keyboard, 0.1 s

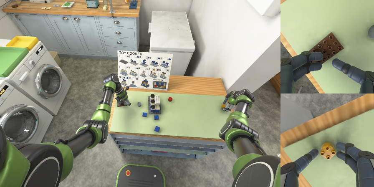R 638 851 465, 0 100 0, -37 0 -93, 39, tips 0 -28 145, 12 28 147, -12 28 147. L -128 848 485, 0 100 0, 82 0 -57, 19, tips 0 18 130, 12 -17 130, -12 -18 131. Base. Camera 884, 0 83 56, 100 0 0

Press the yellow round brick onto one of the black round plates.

R> f1
